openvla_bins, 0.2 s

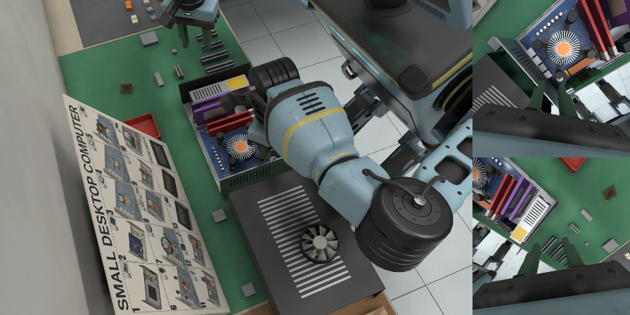R -93 -265 960, 3 51 86, -96 -21 16, 43. L 68 -21 875, 2 52 86, 45 -77 45, 26. Base. Camera 1641, -2 -51 -86

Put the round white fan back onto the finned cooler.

128 128 128 128 128 128 99 136 142 113 126 90 66 59 128 128 128
